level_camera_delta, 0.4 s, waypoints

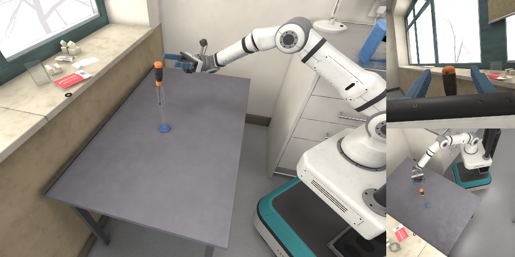R -85 374 785, -77 -34 -54, -57 -1 82, 72. Camera 713, 0 69 72, 100 0 0

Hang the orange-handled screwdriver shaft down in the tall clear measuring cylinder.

R524467516500500500500
